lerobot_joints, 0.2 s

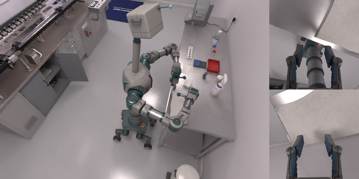R joints 91 22 -88 97 92 -97 -88, 455 -50 998, -7 -8 -99, 28 95 -10, 50. L joints 85 54 -85 136 -96 88 -78, 341 167 982, 5 -7 -100, 33 -94 8, 50. Torso joints 384. Base. Camera 190 -814 2213, -14 57 -81, 97 24 0
{"right_j1.pos": 90.8, "right_j2.pos": 21.7, "right_j3.pos": -88.2, "right_j4.pos": 96.9, "right_j5.pos": 92.3, "right_j6.pos": -97.1, "right_j7.pos": -88.0, "right_grip.pos": 52, "left_j1.pos": 84.8, "left_j2.pos": 53.6, "left_j3.pos": -85.0, "left_j4.pos": 136.1, "left_j5.pos": -95.7, "left_j6.pos": 88.4, "left_j7.pos": -78.3, "left_grip.pos": 52, "t1.pos": 384.3, "forward.pos": 0.0, "left.pos": 0.0, "turn_left.pos": 0.0}

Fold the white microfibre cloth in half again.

{"right_j1.pos": 91.2, "right_j2.pos": 13.1, "right_j3.pos": -89.6, "right_j4.pos": 89.5, "right_j5.pos": 91.8, "right_j6.pos": -96.5, "right_j7.pos": -91.8, "right_grip.pos": 52, "left_j1.pos": 84.5, "left_j2.pos": 52.7, "left_j3.pos": -84.8, "left_j4.pos": 134.9, "left_j5.pos": -96.2, "left_j6.pos": 87.3, "left_j7.pos": -83.3, "left_grip.pos": 52, "t1.pos": 383.8, "forward.pos": 0.0, "left.pos": 0.1, "turn_left.pos": 0.0}
